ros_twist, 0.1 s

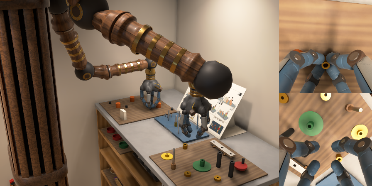R 541 -235 161, 0 0 -100, 0 100 0, 40, tips 0 -30 179, 30 0 179, 0 30 179, -30 0 179. L 650 377 34, 0 0 -100, -65 -76 0, 12, tips 0 16 179, 15 -1 178, 0 -15 178, -16 0 178. Base. Camera -222 -1219 826, 41 83 -36, 89 -45 -1

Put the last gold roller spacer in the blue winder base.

right_twist: {linear: {x: 0.000, y: 0.000, z: 0.000}, angular: {x: 0.00, y: 0.00, z: 0.00}}
right_gripper: {position: 0.039}
right_thumb: {thumb_x: 0.000, thumb_y: 0.000, thumb_z: 0.000}
right_index: {index_x: 0.000, index_y: 0.000, index_z: 0.000}
right_middle: {middle_x: 0.000, middle_y: 0.000, middle_z: 0.000}
right_ring: {ring_x: 0.000, ring_y: 0.000, ring_z: 0.000}
left_twist: {linear: {x: 0.002, y: -0.005, z: 0.005}, angular: {x: 0.00, y: 0.00, z: 0.00}}
left_gripper: {position: 0.000}
left_thumb: {thumb_x: 0.000, thumb_y: -0.079, thumb_z: -0.053}
left_index: {index_x: -0.106, index_y: 0.000, index_z: -0.089}
left_middle: {middle_x: 0.000, middle_y: 0.115, middle_z: -0.092}
left_ring: {ring_x: 0.107, ring_y: 0.000, ring_z: -0.093}
cmd_vel: {linear: {x: 0.000, y: 0.000}, angular: {z: 0.00}}
